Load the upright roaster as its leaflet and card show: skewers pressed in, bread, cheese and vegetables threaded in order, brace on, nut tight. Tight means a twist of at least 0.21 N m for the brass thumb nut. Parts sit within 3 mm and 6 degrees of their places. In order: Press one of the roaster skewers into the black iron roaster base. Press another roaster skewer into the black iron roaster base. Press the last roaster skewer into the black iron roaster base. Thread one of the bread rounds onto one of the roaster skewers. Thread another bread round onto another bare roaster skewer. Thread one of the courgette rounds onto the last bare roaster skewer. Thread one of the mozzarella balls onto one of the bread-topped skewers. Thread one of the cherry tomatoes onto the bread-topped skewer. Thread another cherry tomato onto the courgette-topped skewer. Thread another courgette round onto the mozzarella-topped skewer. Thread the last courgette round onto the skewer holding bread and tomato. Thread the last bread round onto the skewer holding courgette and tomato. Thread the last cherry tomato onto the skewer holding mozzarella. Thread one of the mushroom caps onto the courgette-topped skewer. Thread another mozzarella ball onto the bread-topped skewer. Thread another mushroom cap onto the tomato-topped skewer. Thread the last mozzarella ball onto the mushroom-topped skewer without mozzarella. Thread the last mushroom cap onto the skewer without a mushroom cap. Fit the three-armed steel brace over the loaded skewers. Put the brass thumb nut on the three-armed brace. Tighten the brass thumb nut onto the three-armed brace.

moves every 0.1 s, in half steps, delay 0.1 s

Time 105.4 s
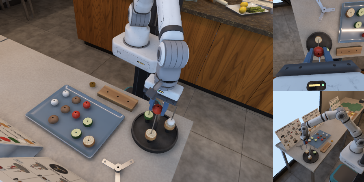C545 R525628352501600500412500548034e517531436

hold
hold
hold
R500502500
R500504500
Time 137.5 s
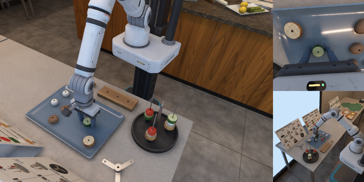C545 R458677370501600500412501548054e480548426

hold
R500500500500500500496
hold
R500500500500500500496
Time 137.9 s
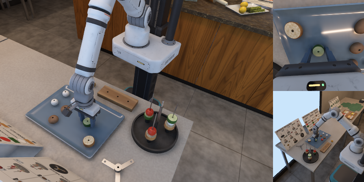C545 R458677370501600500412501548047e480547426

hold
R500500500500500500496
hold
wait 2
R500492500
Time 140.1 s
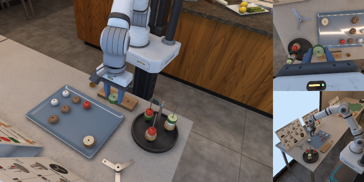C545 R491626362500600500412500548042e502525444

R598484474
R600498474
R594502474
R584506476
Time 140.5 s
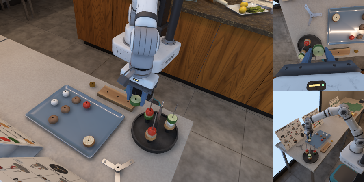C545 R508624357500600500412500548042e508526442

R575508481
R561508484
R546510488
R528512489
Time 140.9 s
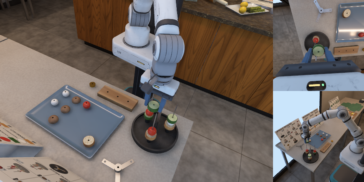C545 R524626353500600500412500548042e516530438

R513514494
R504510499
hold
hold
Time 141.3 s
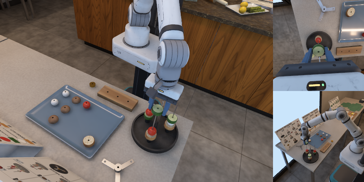C545 R526628352501600500412501548042e517531437

R500500500
R500500500
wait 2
R500502500
R502506498
R502510498
R500510500
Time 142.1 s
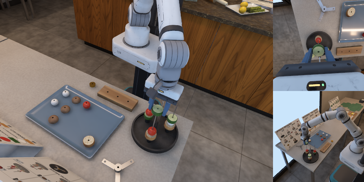C545 R526629352501600500412501548042e517531436

R500510500
R500512500
R502512498
R500510500
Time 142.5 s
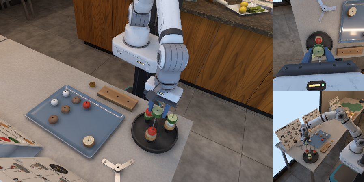C545 R526631352501600500412501548042e517532435

R500508500
R500506500
hold
hold
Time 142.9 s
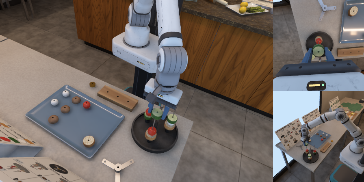C545 R526633352501600500412501548042e517532435

R500500502
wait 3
R500502500
R500508500
R500520502
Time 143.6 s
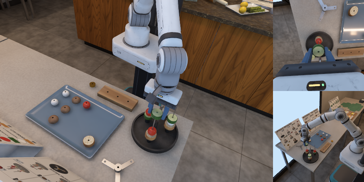C545 R526633352501600500412501548042e517533434

R500528502
R500536500
R500542498
R498546498
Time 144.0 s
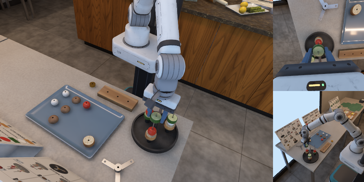C545 R526641352501600500412501548042e517535432

R500544498
R500536500
R502528500
R500520500
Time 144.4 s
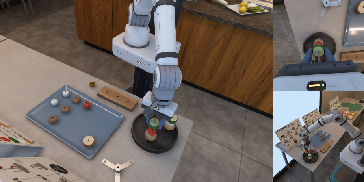C545 R526649352501600500412501548042e518538429

R500512502
R498506502
hold
R500500500
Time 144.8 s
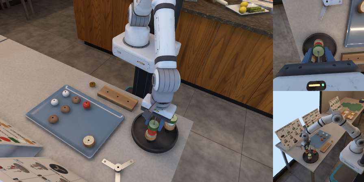C545 R526650352501600500412501548042e518539428

hold
hold
hold
R500500500500500500515
R500500500500500500512
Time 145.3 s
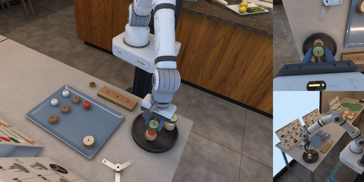C545 R526650352501600500412501548042e518539428

hold
hold
hold
hold
R500492502
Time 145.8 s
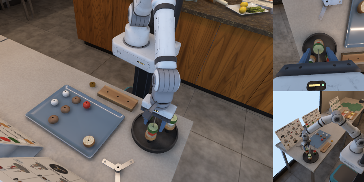C545 R526650352501600500412501548054e518539428

R502482502
R502470502
R500458500
R500442500
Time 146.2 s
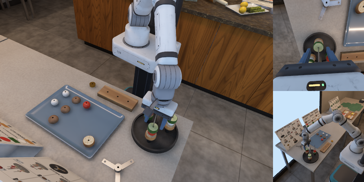C545 R526646352501600500412501548054e518538429

R498428500
R496414499
R486412498500500500505
R456434494
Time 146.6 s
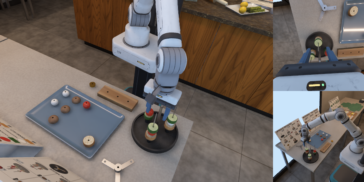C545 R525631352501600500412501548054e517532435

R424464492
R402492492
R396502493
R396502493
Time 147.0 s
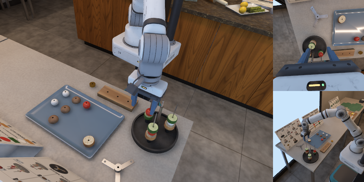C545 R507624350501600500412501548059e508531436

R398500491
R400504491
R402514494
R408538494
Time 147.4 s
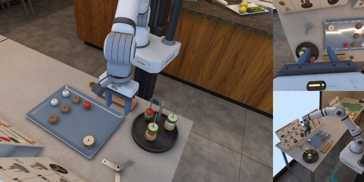C545 R489625349501600500412501547059e502532435

R416562495
R424578496
R432584499
R440586498
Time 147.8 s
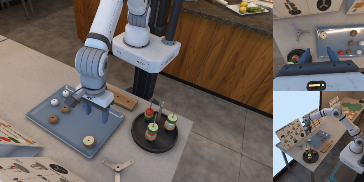C545 R470640347501600500412501548059e491541428

R452588498
R468592498
R484594502
R496588501
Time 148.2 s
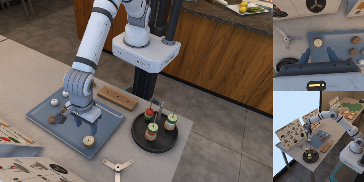C545 R463657347501600500412501548059e486548424

R502580498
R504566497
R504552497
R502534498
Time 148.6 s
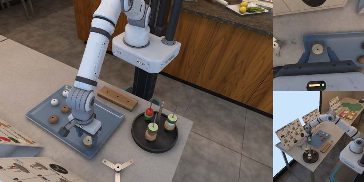C545 R463674347501600500412501548059e484559417

R502522498
R502512500
hold
hold
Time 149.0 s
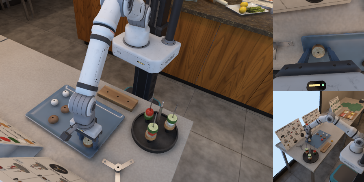C545 R463677346501600500412501548059e484561416

hold
hold
R500498500500500500496
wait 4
R500500500
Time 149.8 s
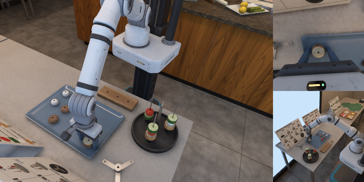C545 R463677346501600500412501548057e484561416

R500500500500500500496
hold
R500500500500500500496
hold
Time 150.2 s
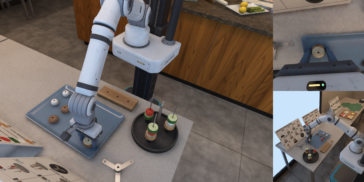C545 R463677346501600500412501548047e484561416

R500500500500500500496
hold
R500498500500500500496
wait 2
R500492502
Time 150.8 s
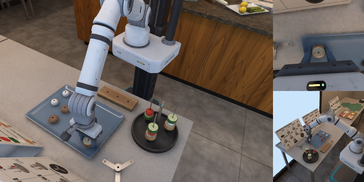C545 R463677346501600500412501548046e484561416

R500484502
R500468502
R500456502
R504442502
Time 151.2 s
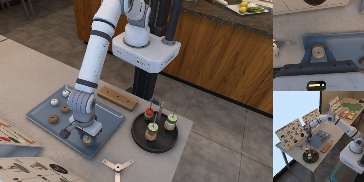C545 R463672346501600500412501548046e484559417

R511434505
R529422512
R542414519
R549416524
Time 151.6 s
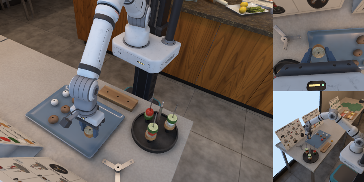C545 R467658348501600500412501548046e487550422

R551422527
R553424525
R557422525
R559422528
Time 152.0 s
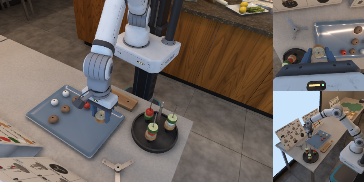C545 R479639354501600500412501548046e496535433

R562424532
R570436537
R578450540
R584472539
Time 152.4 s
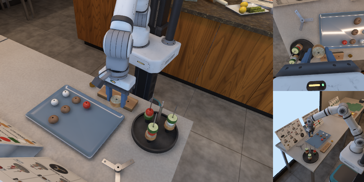C545 R491627361501600500412501548046e501527441

R586488537
R588500539
R585504543
R578506540
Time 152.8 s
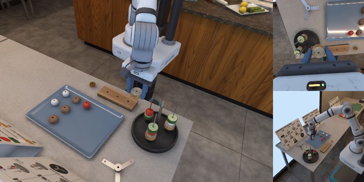C545 R509625369500600500412500548046e509521449

R568504535
R555506525
R544508520
R527510511
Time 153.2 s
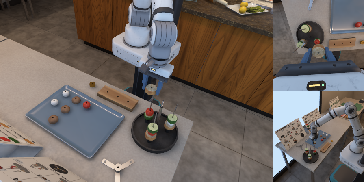C545 R523627376501600500412500548046e515518454

R511512507
R502508502
hold
hold
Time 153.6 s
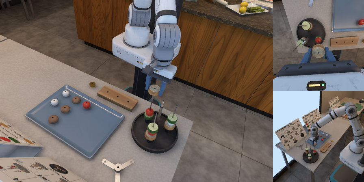C545 R524628377501600500412501548046e515519454

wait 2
R500502500
R502504500
R502508500
R502512502
R502514502
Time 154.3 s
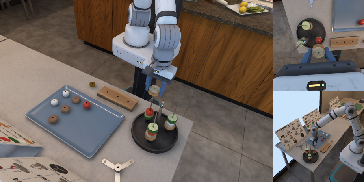C545 R525629377501600500412501548046e516519453

R500514500
R500512498
R500508500
hold
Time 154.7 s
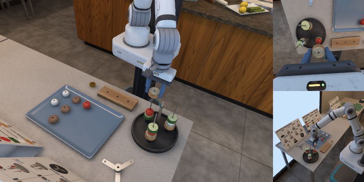C545 R525632377501600500412501548046e516520452

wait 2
R500500500
R500502500
R500508500
R500516502
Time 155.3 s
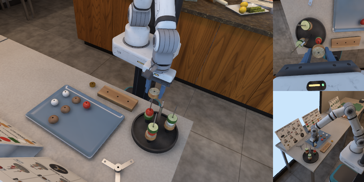C545 R525633377501600500412501548046e516520452

R500526500
R500538500
R502550502
R502550502
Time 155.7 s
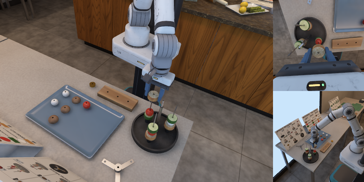C545 R525639377501600500412500548046e516522448

R502542500
R502530498
R502522498
R500514500
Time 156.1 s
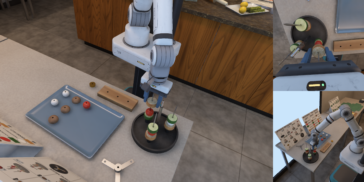C545 R525646377501600500412500548046e517525444

hold
hold
hold
R500498500500500500515
R500498500500500500512
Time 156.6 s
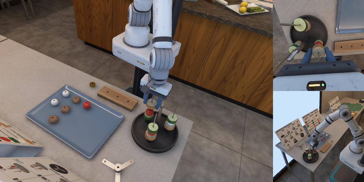C545 R525648377501600500412501548046e517525443

hold
hold
hold
hold
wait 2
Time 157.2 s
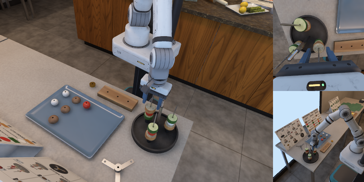C545 R525648377501600500412501548058e517525443

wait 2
R500492500
R500482500
R500468502
R502454502
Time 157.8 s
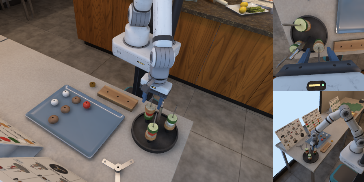C545 R525646377501600500412501548058e517524445

R502438502
R499426504
R481422510
R458428513500500500496
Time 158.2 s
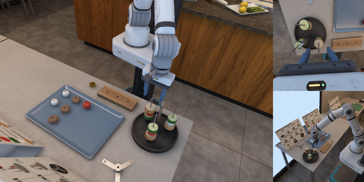C545 R525635377501600500412501548058e516520451

R429460517
R409496521
R400524522502500500496
R402536522502500502496
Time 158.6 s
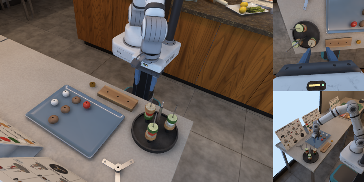C545 R509626381501600500412501548051e509516458

R410550523500500502496
R417558522
R419562522
R417560520
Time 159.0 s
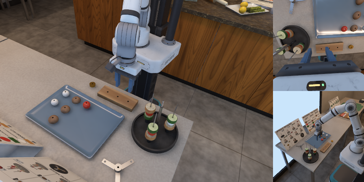C545 R491637385501600500412501548047e501519454

R415560521
R411562519
R413562521
R415560521
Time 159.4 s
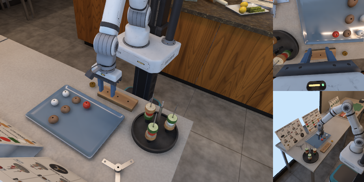C545 R473650389501600500412501548047e491524448

R417558522
R419560518
R440566513
R463568507
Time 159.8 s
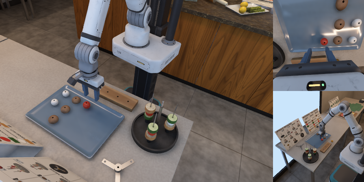C545 R456662393501600500412501548047e480531443

R485564504
R496554503
R499538504
R502524502
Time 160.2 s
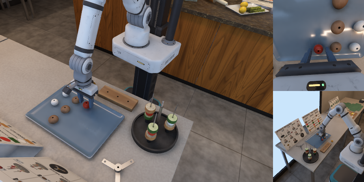C545 R453675394501600500412500548047e476538437

R500510500
hold
hold
hold
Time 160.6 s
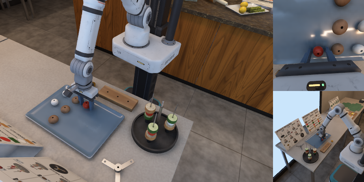C545 R453677394500600500412500548047e475539436

hold
R500500500500500500496
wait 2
R500500500500500500496
hold
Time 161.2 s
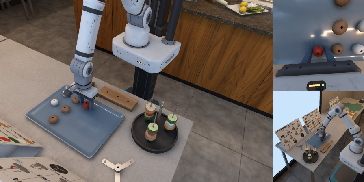C545 R453677394500600500412500548043e475539436

R502498500500500500496
hold
R500500502500500500496
hold
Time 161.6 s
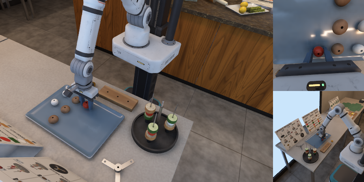C545 R453677394500600500412500548036e475539436

R500500500
hold
hold
hold
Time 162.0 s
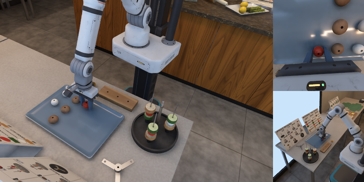C545 R453677394500600500412500548035e475539436

R500490500
R500480498
R500466500
R502456500
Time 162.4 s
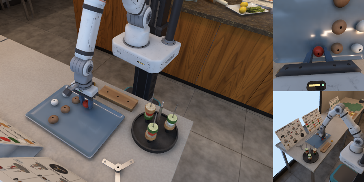C545 R453674394500600500412500548035e476537438

R508442501
R518430498
R540424489
R563426480
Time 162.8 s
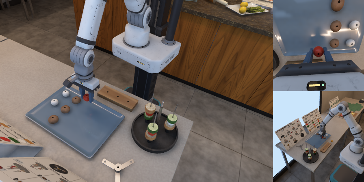C545 R456662393500600500412500548035e480531443

R576430475
R578434474
R578436474
R578438472
